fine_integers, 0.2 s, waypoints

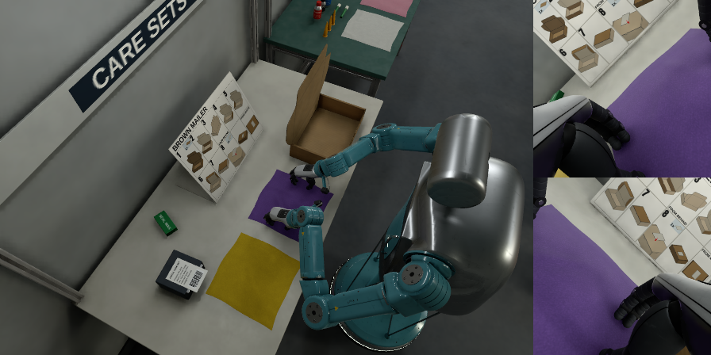R 505 -93 15, 0 0 -100, 100 -4 0, 39, tips 15 19 124, 21 74 125, 4 74 125. L 513 100 15, 0 0 -100, -100 4 0, 40, tips 15 -19 125, 21 -74 125, 4 -74 125. Base. Camera 327 614 1228, 22 -47 -85, -90 -43 0
50517,-9325,1474,22641,21739,62,3938,1480,1936,12412,2106,7369,12521,413,7378,12497,51325,9979,1494,21782,-22627,78,3961,1490,-1930,12451,2109,-7392,12524,423,-7389,12491,0,0,0

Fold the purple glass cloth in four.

50511,-9327,1074,22644,21748,13,3024,1483,2429,12412,2106,6897,12521,414,7000,12499,51307,10009,1099,21766,-22614,25,2956,1494,-2511,12449,2109,-6916,12523,423,-7011,12493,-4,-16,0
